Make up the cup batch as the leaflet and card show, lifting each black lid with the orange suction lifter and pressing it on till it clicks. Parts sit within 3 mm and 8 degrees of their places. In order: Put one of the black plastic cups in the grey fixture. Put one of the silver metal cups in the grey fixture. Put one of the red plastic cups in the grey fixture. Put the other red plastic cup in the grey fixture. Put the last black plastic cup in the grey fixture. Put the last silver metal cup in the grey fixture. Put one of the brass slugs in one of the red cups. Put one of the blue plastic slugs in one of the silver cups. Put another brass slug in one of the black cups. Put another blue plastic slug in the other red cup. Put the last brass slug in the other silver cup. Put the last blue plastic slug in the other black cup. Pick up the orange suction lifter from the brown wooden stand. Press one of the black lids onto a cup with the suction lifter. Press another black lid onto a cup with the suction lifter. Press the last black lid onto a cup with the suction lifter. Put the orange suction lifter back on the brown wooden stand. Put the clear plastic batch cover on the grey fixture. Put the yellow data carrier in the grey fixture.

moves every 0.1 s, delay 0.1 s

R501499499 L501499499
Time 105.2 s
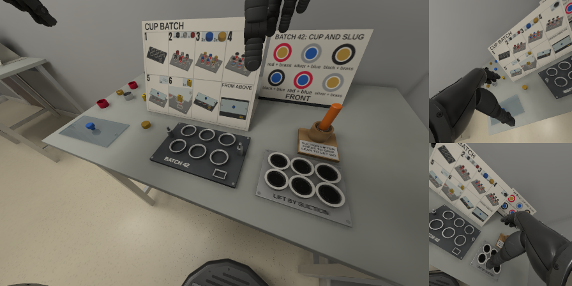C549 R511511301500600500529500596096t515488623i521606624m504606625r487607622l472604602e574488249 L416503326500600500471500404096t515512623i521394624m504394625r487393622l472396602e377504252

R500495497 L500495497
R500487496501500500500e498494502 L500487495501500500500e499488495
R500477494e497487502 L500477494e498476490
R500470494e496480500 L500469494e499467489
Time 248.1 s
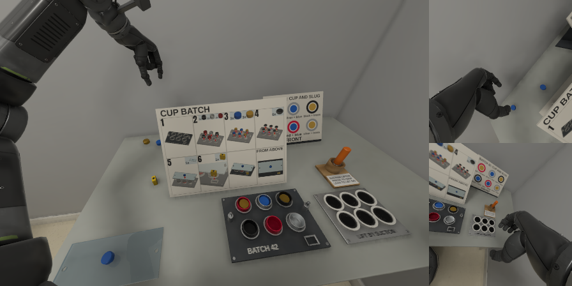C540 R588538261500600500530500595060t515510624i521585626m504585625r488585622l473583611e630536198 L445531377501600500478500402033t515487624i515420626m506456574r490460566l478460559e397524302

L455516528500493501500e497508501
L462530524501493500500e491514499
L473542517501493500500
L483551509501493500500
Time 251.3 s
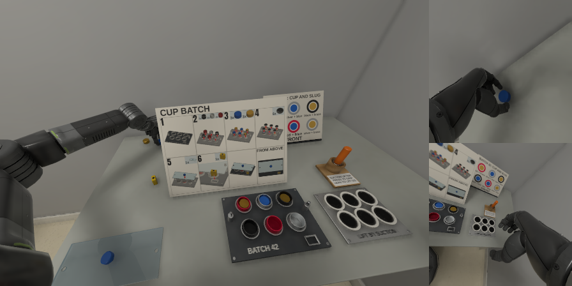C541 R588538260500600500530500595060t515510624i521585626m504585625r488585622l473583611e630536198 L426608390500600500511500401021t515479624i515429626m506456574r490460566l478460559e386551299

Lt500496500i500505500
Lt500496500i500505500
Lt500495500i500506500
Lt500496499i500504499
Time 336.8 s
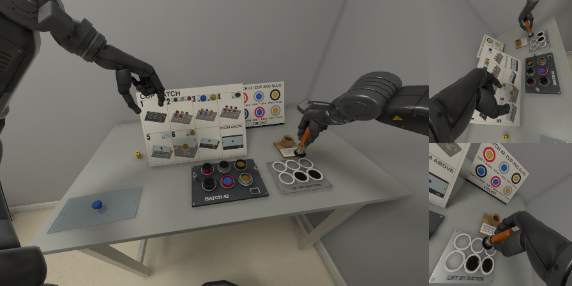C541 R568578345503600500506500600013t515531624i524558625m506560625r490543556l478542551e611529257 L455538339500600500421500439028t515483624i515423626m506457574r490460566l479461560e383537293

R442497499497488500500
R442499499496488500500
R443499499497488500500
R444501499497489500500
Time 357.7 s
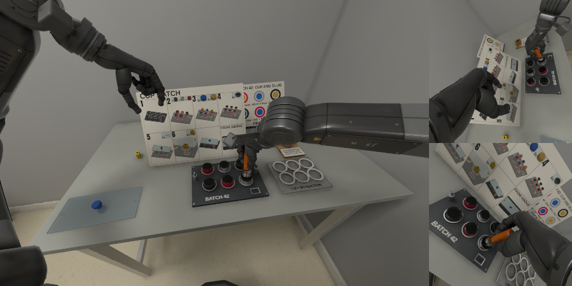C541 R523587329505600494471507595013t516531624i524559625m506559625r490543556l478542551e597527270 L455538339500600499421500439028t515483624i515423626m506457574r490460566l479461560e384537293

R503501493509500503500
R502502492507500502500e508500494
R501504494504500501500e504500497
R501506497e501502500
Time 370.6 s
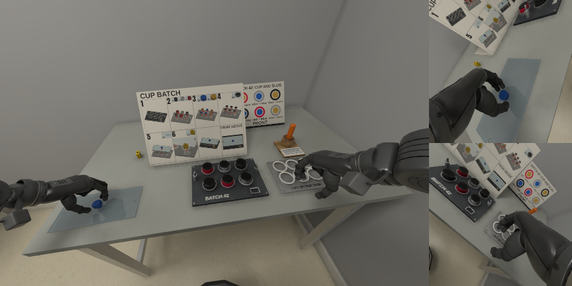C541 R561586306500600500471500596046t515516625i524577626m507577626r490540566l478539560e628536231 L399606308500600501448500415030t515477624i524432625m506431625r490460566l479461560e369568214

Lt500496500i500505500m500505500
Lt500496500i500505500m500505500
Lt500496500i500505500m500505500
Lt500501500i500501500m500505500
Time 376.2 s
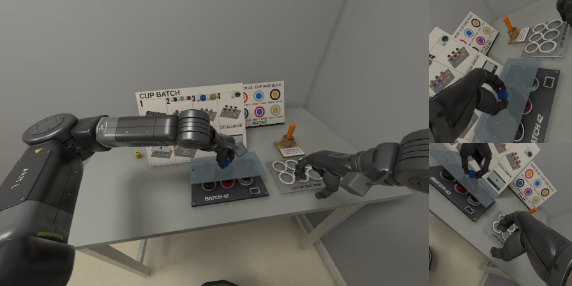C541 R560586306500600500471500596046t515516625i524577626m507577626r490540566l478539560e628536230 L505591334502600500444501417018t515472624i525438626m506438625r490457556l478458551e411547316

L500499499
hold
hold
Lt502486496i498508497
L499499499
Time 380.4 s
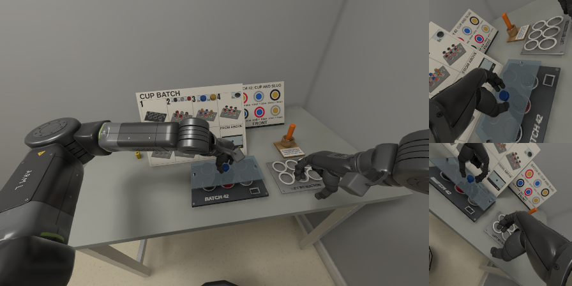C541 R560586306500600500471500596046t515516625i524577626m507577626r490540566l478539560e628536231 L505594334503600500444502417039t515481624i524427626m506427625r490459559l478459554e410548316

L499492499r500500504l500500503
Lr500500502l500500502
Lr500500502
Lr500500502
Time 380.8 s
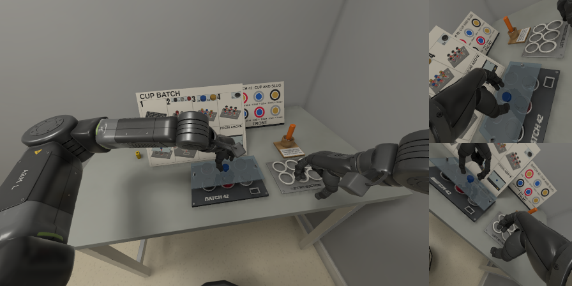C541 R560586306500600500471500596046t515516625i524577626m507577626r490540566l478539560e628536231 L505592334503600500444502417042t515482624i523425626m506425625r490459565l478460558e410547316

Ll501500501
Lt500501500i500498500
Lt500507501i499491501m500510495
Lt500518501i496480501m499522480
Lt500525499i495476499m500529461
Lt500523498i494480497m501519457l500501501
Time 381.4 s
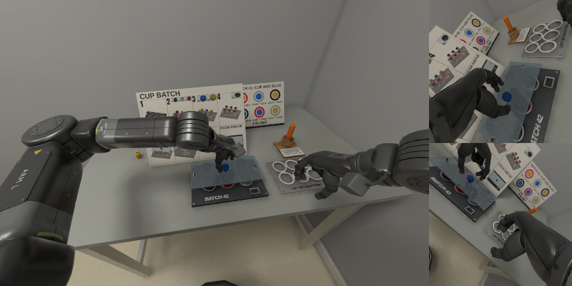C541 R560586306500600500471500596046t515516625i524577626m507577626r490540566l478539560e628536231 L505592334503600500444502417052t515494626i521410627m505443611r490459566l479460559e410547316

Li495489497m501508475
Lm500501489
Lm500500496
hold
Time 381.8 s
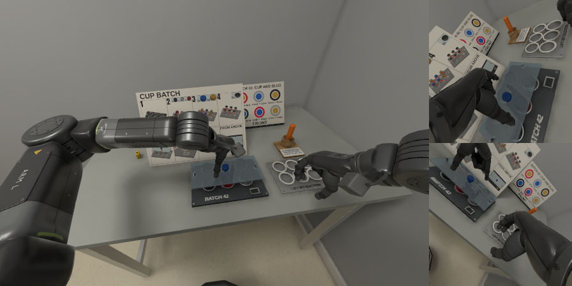C541 R560586306500600500471500596046t515516625i524577626m507577626r490540566l478539560e628536231 L505592334503600500444502417072t515512623i515394624m506457576r490459566l479461560e410547316

hold
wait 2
L493498499500497500500t500494502i500507502
L484497498500493500500t500488502i500513502
L471496497500489500500t500485501i500516501
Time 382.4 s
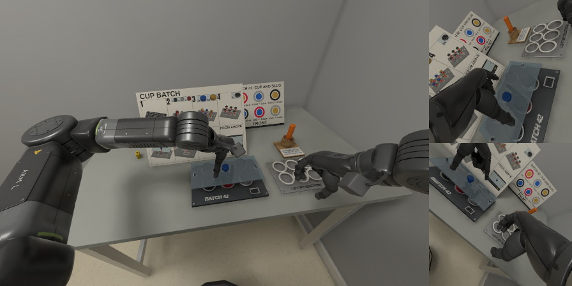C541 R560586306500600500471500596046t515516625i524577626m507577626r490540566l478539560e627536231 L503592334503600500447502415067t515509624i515398625m506456574r490459566l479461560e408547315

L461496497500485501500t500489500i500512500e476497486
L454495497500482501500t500492499i500510499e472496482
L450494496500480501500t500490500i500511500e470497479
L449494496500480501500t500488500i500505500e468499476
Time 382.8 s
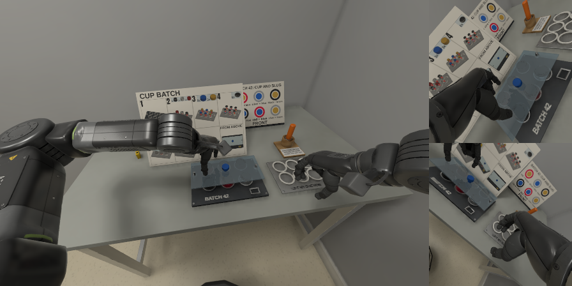C541 R560586306500600500471500596046t515516625i524577626m507577626r490540566l478539560e628536231 L487590333503600501466502406043t515494624i515416625m506456574r490459566l479461560e396546307

L448495496499480501500t500495500i500505500e469501474
L448494496499480501500t500497500e469502472
L449495496499480501500t500498500e473502472
L449494496500479501500t500499500i500502500e473501470
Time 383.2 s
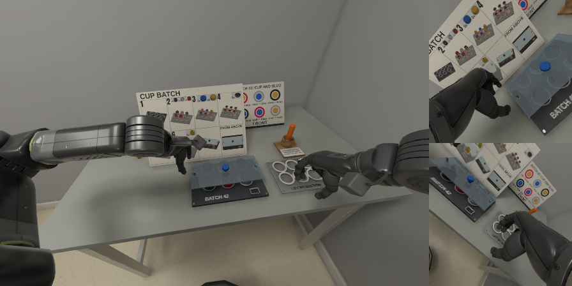C541 R560586306500600500471500596046t515516625i524577626m507577626r490540566l478539560e628536231 L467588332502600501494501400032t515486625i515422625m506456574r490459566l479461560e384547296

L449494496500479501500t500494499i500507499m500500498r500500498l500499498
L449494495500480501500t500499500i500501500m501500500r500501500l500499500
L449494496499480501500i500498500m500500501
L449495498499480501500i500496501m500500501r500500501l501500501
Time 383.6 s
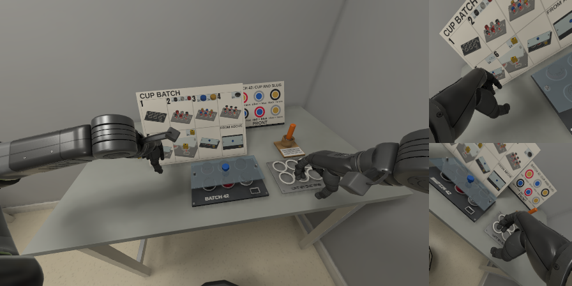C541 R560586306500600500471500596046t515516625i524577626m507577626r490540566l478539560e628536231 L446586331501600501522501403027t515483624i515426625m507456574r490460565l478461559e374549283

L450496502499481501500
L450499511500486501500
L451503522500493501500
L458508534
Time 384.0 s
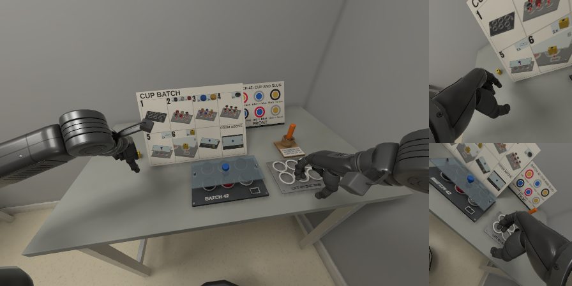C541 R560586306500600500471500596046t515516625i524577626m507577626r490540566l478539560e628536231 L425585334500600500544500410029t515484625i515422626m506456574r490460566l479461560e368552271

L467511543500499501500
L477514549
L483515550
L488515545
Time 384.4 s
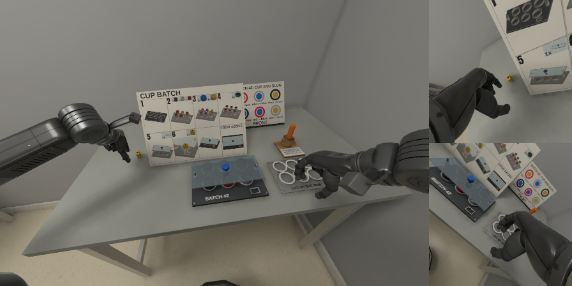C541 R561586306500600500471500596046t515516625i524577626m507577626r490540566l478539560e628536231 L413591351500600499545499411029t515484625i515422626m506456574r490460566l479461560e369552274

L491513538
L495511526
L497510515
L500507506
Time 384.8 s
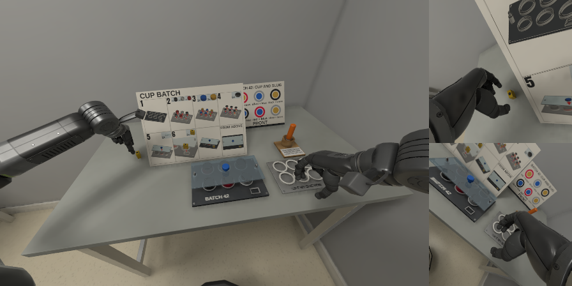C541 R560586306500600500471500596046t515516625i524577626m507577626r490540566l478539560e628536231 L409596365500600499545499411029t515484625i515422626m506456574r490460566l479461560e372552280

L501503501
L502500499
hold
hold
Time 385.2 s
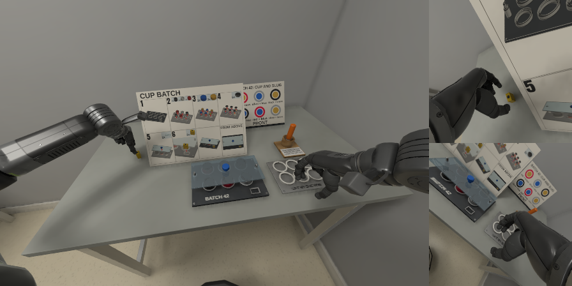C541 R560586306500600500471500596046t515516625i524577626m507577626r490540566l478539560e628536231 L409598366500600500545500411029t515484625i515422626m506456574r490460566l479461560e372552280

hold
hold
hold
L502498499
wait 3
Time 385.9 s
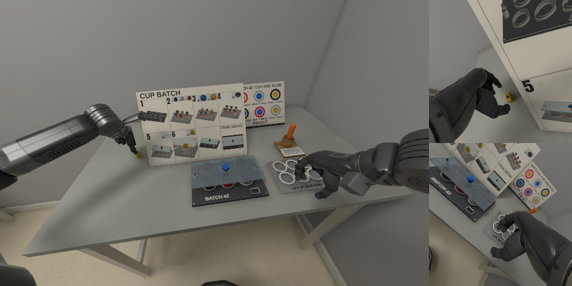C541 R560586306500600500471500596046t515516625i524577626m507577626r490540566l478539560e628536231 L409598366500600500545500411029t515484625i515422626m506456574r490460566l479461560e372552280

L500506500500502500500t500496500i500503500
L499513500500504500500t500494500i500505500
L499518500t500494500i500505500
L500517499t500495500i500506500
L501513499t500495500i500506500
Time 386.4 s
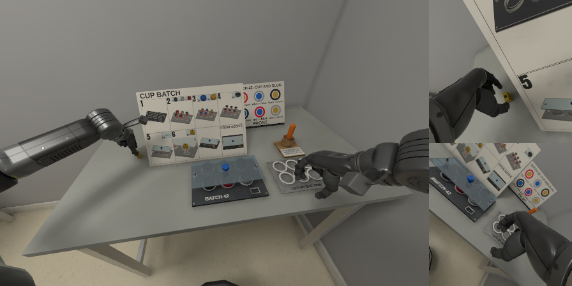C541 R560586306500600500471500596046t515516625i524577626m507577626r490540566l478539560e628536231 L409604367500600500542500409021t515478625i515427626m506457574r490460566l479461560e372553280

L501508499t500495500i500506500
Lt500495500i500506500
Lt500495500i500506500
Lt500495500i500506500
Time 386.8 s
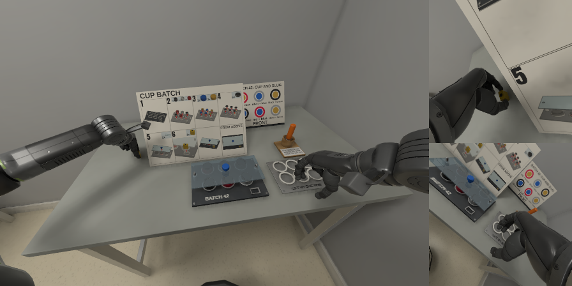C541 R560586306500600500471500596046t515516625i524577626m507577626r490540566l478539560e628536231 L409607367500600500542500409012t515473625i515434626m506457574r490460566l479461560e372554280

Lt500499499i500503499
Lt500495498i501507498m500500499r500500499l500500499
Lt501490497i502510497m500500497r500500497l500500497
Lt501487497i502511497
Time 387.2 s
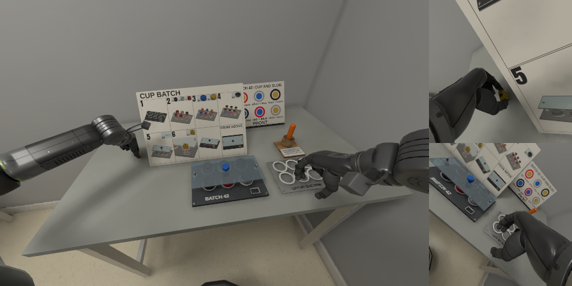C541 R560586306500600500471500596046t515516625i524577626m507577626r490540566l478539560e628536231 L409607367500600500542500409010t515472624i516437626m506456573r490460565l479460559e372554280

Lm500500497r500500497l501500497
Li501512496m500500497r500500497l501500498
Lm500500497r500500497l501500498
Lm500500497r500500497l500500498
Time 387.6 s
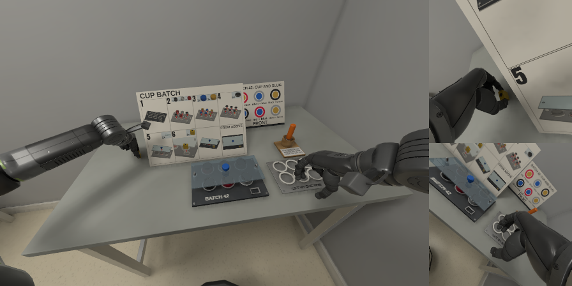C541 R560586306500600500471500596046t515516625i524577626m507577626r490540566l478539560e628536231 L409607367500600500542500409009t515471624i515437625m506456569r490460561l479460555e372554280

hold
Li502511497m500500497r500499497l500500498
L500495499
L500488499501501499500m500500497l500499498
L500477499501504499500
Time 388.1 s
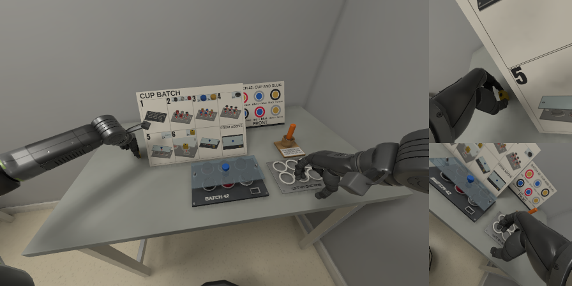C541 R560586306500600500471500596046t515516625i524577626m507577626r490540566l478539560e628536231 L409606367500600500542500409009t515471624i516437626m507456566r490459558l479460553e372554279

L501466498500508500500m500499498r499499499
L501455498500511501500
L500448499500514500500m500499499r500499499l500499499
L503444497500516500500e499492499
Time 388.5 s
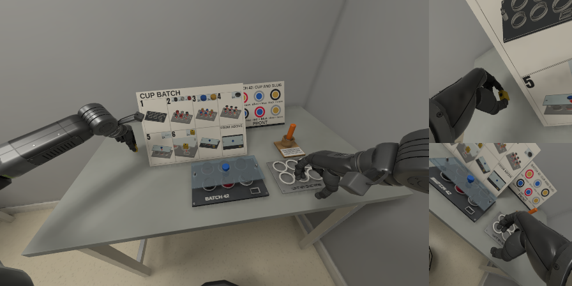C541 R560586306500600500471500596046t515516625i524577626m507577626r490540566l478539560e628536231 L409592366500600500531500405010t515471624i516437626m507455563r490459557l478459552e371552278

L508443494500516500500e501491502
L517449487500516500500r499498499e502491504
L527459480500516500500e502493504
L537470473500516500500e501495503
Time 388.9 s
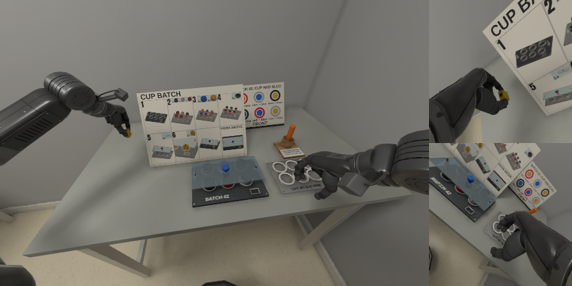C540 R561587306500600500471500596046t515516625i524577626m507577626r490540566l478539560e628537231 L413572364500600500509500400010t515471624i516437626m507455563r490457556l478458551e372549279

L543482469500516500500e501497503
L546492467500516500500e501498502
L547497466500516500500e502497504
L547498466499516500500e503496506
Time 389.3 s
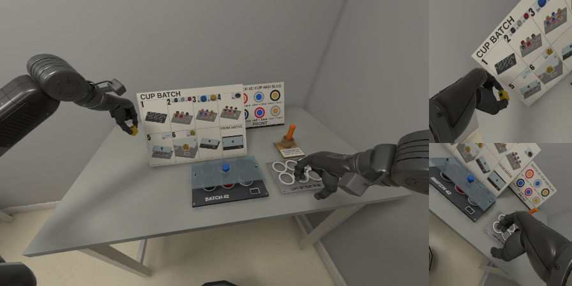C540 R561586306500600500471500596046t515516625i524577626m507577626r490540566l478539560e628536231 L430565351500600501486501401010t515471624i516437626m507455563r489457556l478458551e372548279

L548499466499517500500e505495509
L547499468500517499500
L548499469500516499500
L550499470499516500500
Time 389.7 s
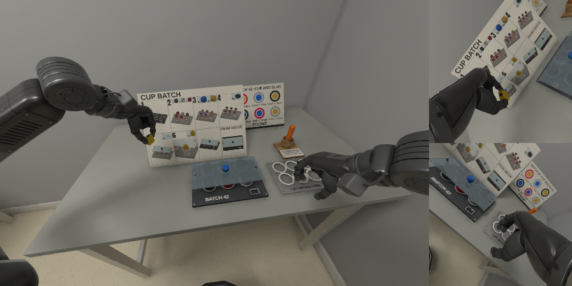C540 R561587306500600500471500596046t515516625i524577626m507577626r490540566l478539560e628537231 L449566338500600501464501407010t515471624i516437626m507455563r489457556l478458551e375547284

L551499473499516500500
L552499477500516499500
L554499481500516499500
L555499484500516500500
